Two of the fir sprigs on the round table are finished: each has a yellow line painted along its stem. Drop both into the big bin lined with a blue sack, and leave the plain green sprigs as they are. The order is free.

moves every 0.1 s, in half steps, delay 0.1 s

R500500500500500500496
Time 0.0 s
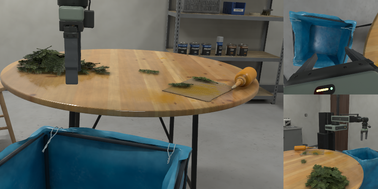C518 R463553426500600499487500599110e488486425

R509500513500502500500
R522500535500504500488
R538500556500508500500
R550500574500512500492
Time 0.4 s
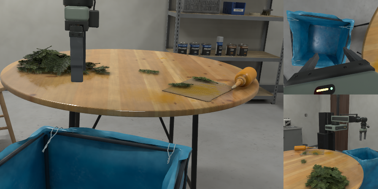C518 R466553431500600499489501599098e491486428

R559500587500512500500
R563500591500512500492
R564500593502514498500
R565500591502514498492
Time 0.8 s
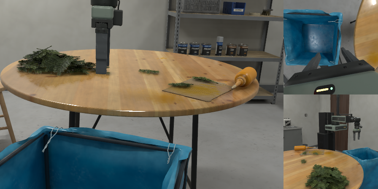C518 R479553450499600499499501600082e502486443

R565500591502514498500
R564500593500514498492
R564500593500512498500
R565500591502512498492
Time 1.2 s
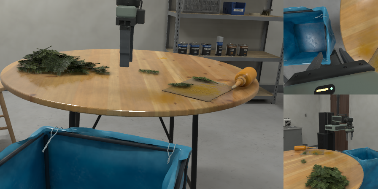C518 R492553470500600498509502600066e514486460

R567500592502514498500
R567500592502514500492
R567500592502514500500
R567500590502514498496
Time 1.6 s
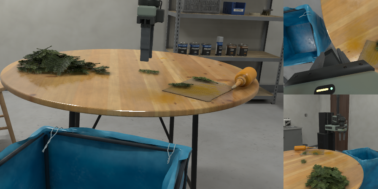C518 R506553490499600499519501598050e527486476

R567500592502514498500
R567500592502512498500
R569500592502512498500
R569500592502514498500
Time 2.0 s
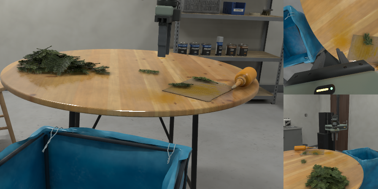C518 R521553510499600499529501596046e538486491

R569500590502514498500
R569500590502514498500
R569500590502514498500
R569500592500514498500
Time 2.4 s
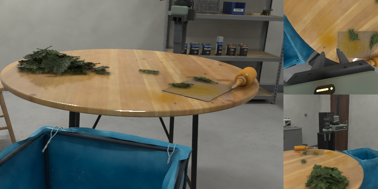C518 R535553529500600499539501592046e550486508

R569500590500512498500
R571500590502512498500
R571500586502514500500
R571500588502514500500
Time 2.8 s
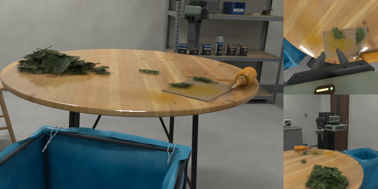C518 R550553549500600499547501588046e561486526

R571500588502512498500
R571500588502512498500
R569500584502514498500
R568500582502514498500
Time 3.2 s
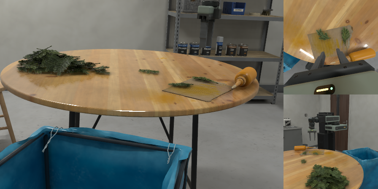C518 R566553568499600499556501583046e573486543

R557500569502510498500
R546500555500508500500
R532500540500506500500
R522500524502504498500
